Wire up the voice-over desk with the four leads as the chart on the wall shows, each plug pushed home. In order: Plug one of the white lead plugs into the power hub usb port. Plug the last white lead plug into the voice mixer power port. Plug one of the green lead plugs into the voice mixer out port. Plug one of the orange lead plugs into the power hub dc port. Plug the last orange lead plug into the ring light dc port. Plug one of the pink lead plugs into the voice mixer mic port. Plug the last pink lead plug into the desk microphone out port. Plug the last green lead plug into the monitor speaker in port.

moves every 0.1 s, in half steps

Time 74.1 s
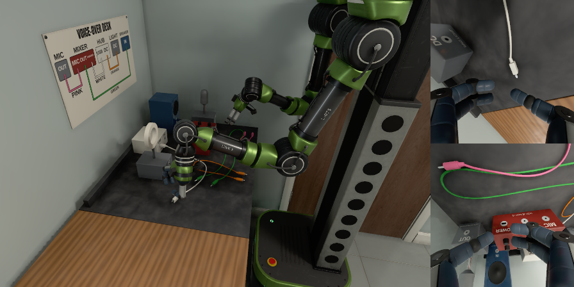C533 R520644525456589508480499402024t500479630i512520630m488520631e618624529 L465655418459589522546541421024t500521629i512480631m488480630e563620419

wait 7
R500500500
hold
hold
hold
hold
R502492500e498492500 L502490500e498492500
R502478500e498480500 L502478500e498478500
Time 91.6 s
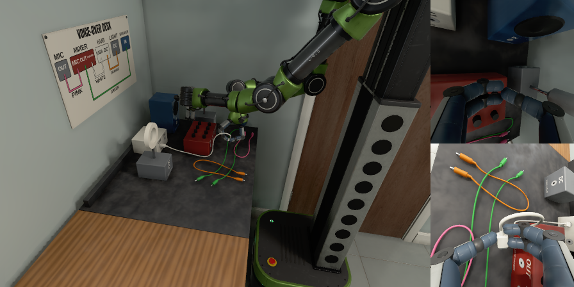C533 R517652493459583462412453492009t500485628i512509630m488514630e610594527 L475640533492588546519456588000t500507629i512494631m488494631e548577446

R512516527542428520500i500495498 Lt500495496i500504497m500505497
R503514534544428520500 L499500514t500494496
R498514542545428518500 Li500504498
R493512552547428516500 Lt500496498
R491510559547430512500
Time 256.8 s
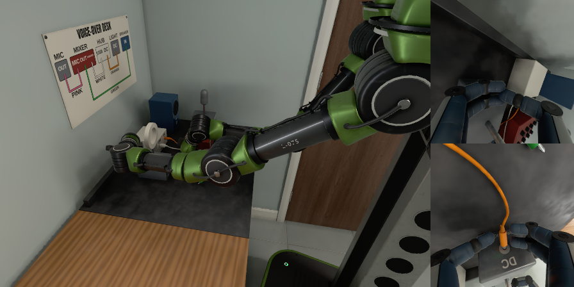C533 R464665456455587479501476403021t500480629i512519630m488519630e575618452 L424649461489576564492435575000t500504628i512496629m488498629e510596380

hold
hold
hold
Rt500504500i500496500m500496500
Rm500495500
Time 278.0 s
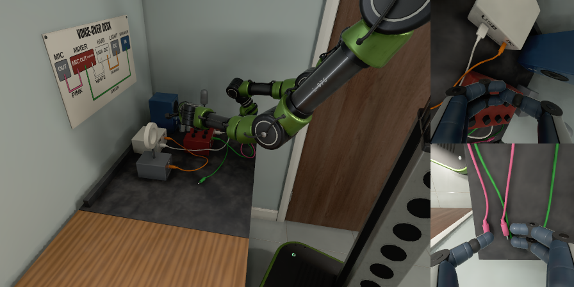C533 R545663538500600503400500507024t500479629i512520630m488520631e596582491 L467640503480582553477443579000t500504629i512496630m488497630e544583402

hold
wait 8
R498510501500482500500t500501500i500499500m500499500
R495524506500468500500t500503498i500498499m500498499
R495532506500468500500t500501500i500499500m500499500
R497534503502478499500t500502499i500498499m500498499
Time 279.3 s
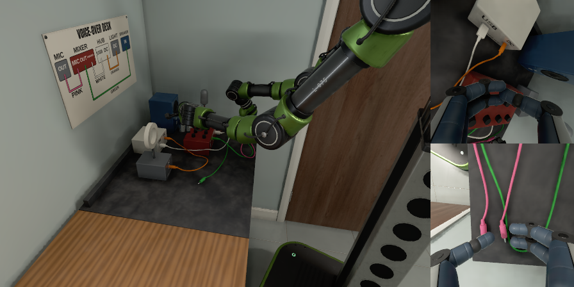C533 R544666539500600503400500496021t500480628i512519630m488519630e595581491 L467640503480582553477443579000t500504629i512496630m488497630e544583402

R500532500t500501501i500499500m500498500
R502528499t500501500m500499500
R502518499t500502501i500498501m500498501
Rt500504501i500496501m500496501
Ri500496500m500495500
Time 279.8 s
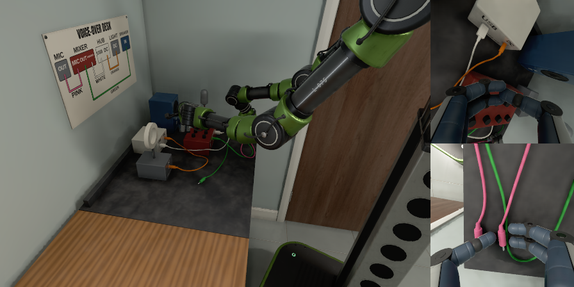C533 R544671539500600504400500491016t500483629i512517631m488517631e593580492 L467640503480582553477443579000t500504629i512496630m488497630e544583402

R503500497t500505500i500495500m500495500
Rt500505500i500495500m500495500
Rt500505500i500495500m500495500
Rt500505500i500495500m500495500
Rt500500499i500495500m500500499
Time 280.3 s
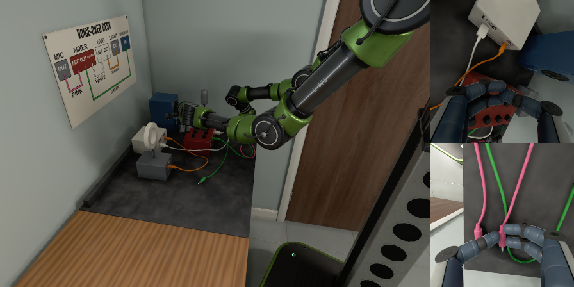C533 R544671539500600504400500491004t500489630i512510631m488511631e593580492 L467640503480582553477443579000t500504629i512496630m488497630e544583402

Rt500499499i500498500m500500499
Rt500504498i500498499m500497498
Rt500506498i500498498m500496499
hold
hold
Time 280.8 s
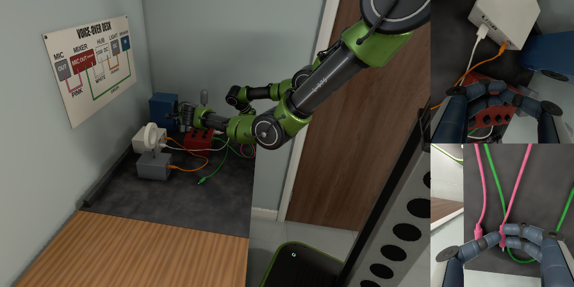C533 R544671539500600504400500491003t500490629i512509631m488511631e593580492 L467640503480582553477443579000t500504629i512496630m488497630e544583402

Rt500504498i500497498m500495498
hold
R502496499t500505497i500496497m500494497
R502490499
R494486500
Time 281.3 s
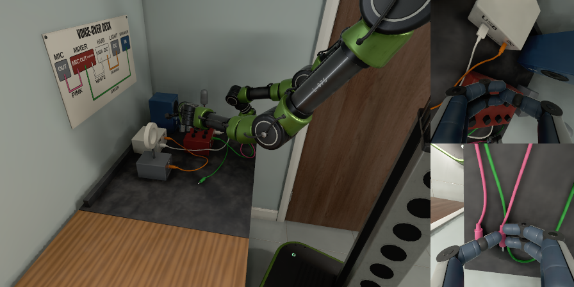C533 R544671539500600504400500491002t500491629i512509631m488511631e593580492 L467640503480582553477443579000t500504629i512496630m488497630e544583402

R477482500
R463486501
R455494503
R459500502
hold
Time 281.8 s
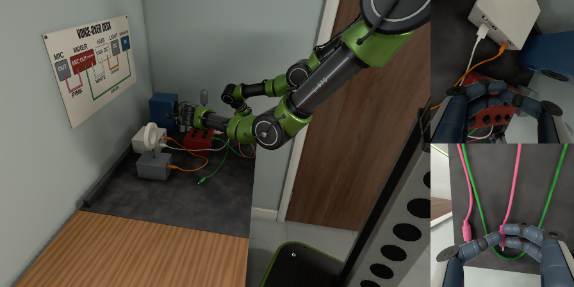C533 R537669540500600504400500491002t500491629i512509631m488511631e585574495 L467640503480582553477443579000t500504629i512496630m488497630e544583402

hold
L501496498
hold
hold
hold
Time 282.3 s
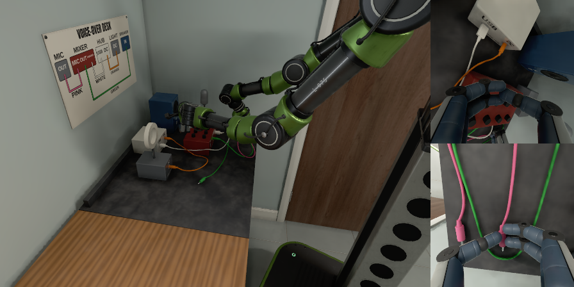C533 R536670540500600504400500491002t500491629i512509631m488511631e583571496 L467640502480582553477443579000t500504629i512496630m488497630e544583402

hold
hold
hold
hold
R504498491500482500500
R502498487500466500500t500505497i500495497
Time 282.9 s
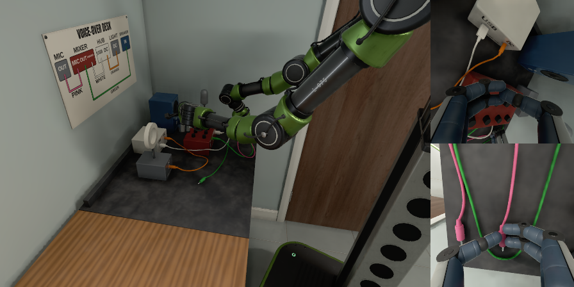C533 R536670539500600504401500487002t500491629i512509631m488511631e583572496 L466640503480582553477443579000t500504629i512496630m488497630e544583402

R503500480500454500500
R503502480500454500500m500494496
R501504483500462500500
R501508489500474500500t500504498i500496498m500495497
R501508496501484502500t500501499i500499499m500498499
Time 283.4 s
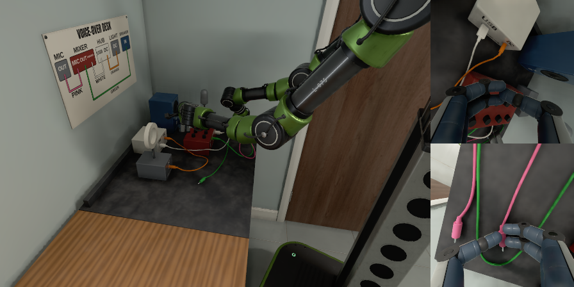C533 R535671537499600503407500463002t500491628i512509631m488511632e588578490 L466640502480582553477443579000t500504629i512496630m488497630e544583402

R501508498t500499500i500501500m500501500
R503510497t500498500i500502500m500502500
R503514497500500500500t500499501i500499500m500498499
Rt500502500i500497499m500496498
Rm500495498
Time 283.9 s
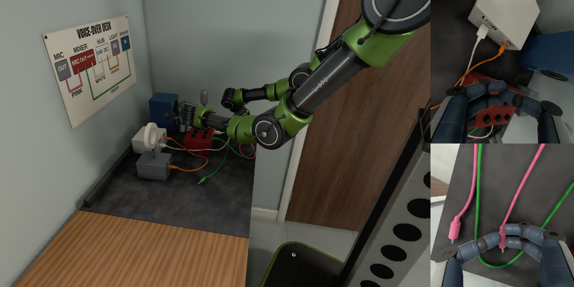C533 R535672537498600503408500461003t500490627i512509630m488511631e588578490 L467639502480582553477443579000t500504629i512496630m488497630e544583402

hold
hold
hold
R503500497
R503490497
R503476497
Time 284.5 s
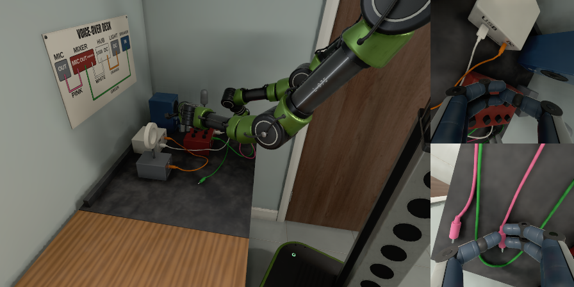C533 R535671537499600503408500461002t500490628i512509630m488510631e588578490 L466640503480582553477443579000t500504629i512496630m488497630e544583402

R504464499
R504458499
R503458497t500503499i500498499m500496498
R503470497t500504498i500498499
Ri500498499m500495498
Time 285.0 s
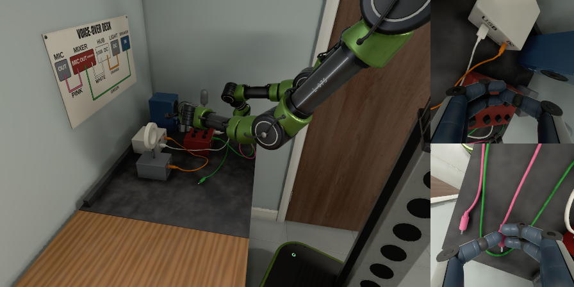C533 R536665536498600503408500461000t500491629i512506629m488510631e592581488 L467640502480582553477443579000t500504629i512496630m488497630e544583402

Rt500505497i500498499m500494497
Ri500498499m500493496
hold
hold
R503498497
hold
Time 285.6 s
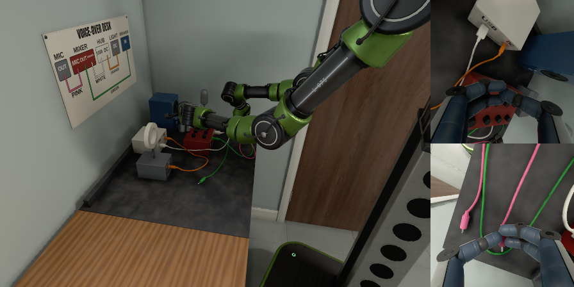C533 R536664537499600503408500461000t500491628i512504628m488510632e592581488 L466640503480582553477443579000t500504629i512496630m488497630e544583402

hold
R500510485500490500500
R500522471500480500500
R500526458500472500500
R500524452500470500500
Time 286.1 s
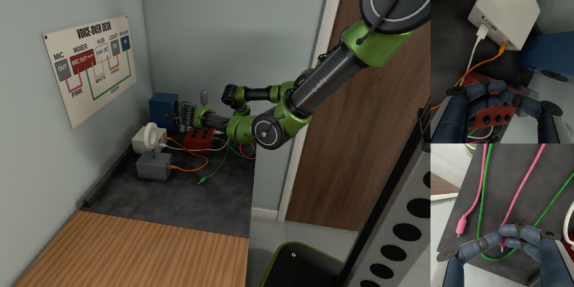C533 R535667533499600503411500454000t500491628i512504628m488510632e593582486 L466640503480582553477443579000t500504629i512496630m488497630e544583402

R502516451500468500500
R504514451500466500500
R504510451501466502500
R505510453501468502500t500504498m500494497
R504506465500476500500t500501499m500498499
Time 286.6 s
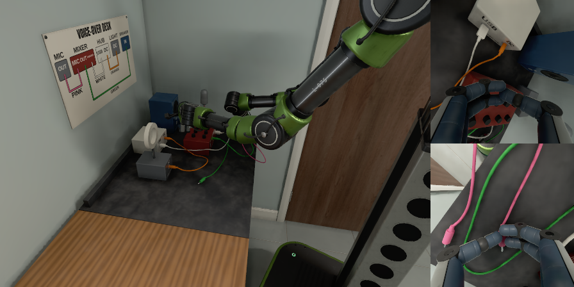C533 R536670524498600503423500436000t500491628i512504628m488510632e599587479 L466640502480582553477443579000t500504629i512496630m488497630e544583402

R502504479500486500500t500499500i500501500m500501500
Rt500497500i500502500m500502500
Rt500496500i500504500m500504500
Rt500492501i500510501m500508500
Rt500491501i500513502m500508500
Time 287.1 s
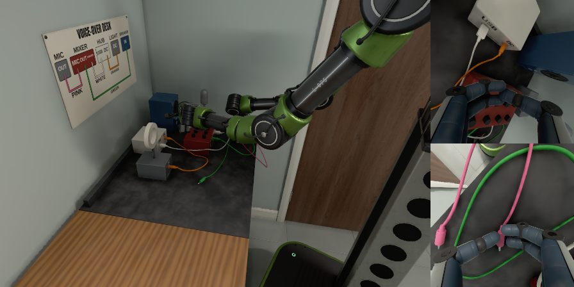C533 R536671522498600502428500431007t500487629i512508628m488514632e601588478 L466640503480582553477443579000t500504629i512496630m488497630e544583402

Rt500492501m500506499
Ri500507501
hold
R502496499
R501482498
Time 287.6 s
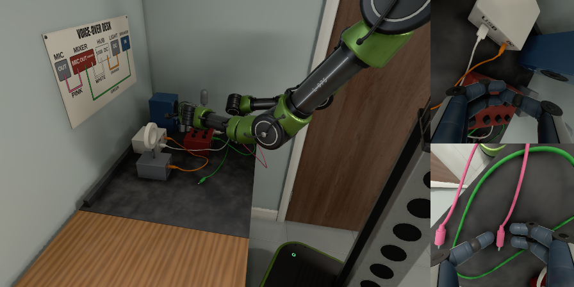C533 R536670522498600502428500431023t500479630i512520630m488520631e601588477 L466640502480582553477443579000t500504629i512496630m488497630e544583402

R503468497
R503454495
R504450493
R504462493
hold
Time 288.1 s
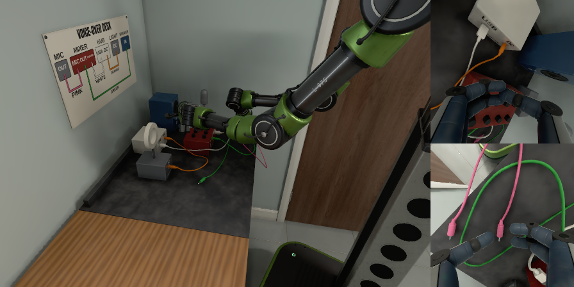C533 R536663521498600502428500431023t500479630i512520630m488520631e603589476 L466640502480582553477443579000t500504629i512496630m488497630e544583402

R501490498
hold
hold
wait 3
R502516506498520499500t500501499m500499499
R501532510495536497500t500504498i500498499m500497499
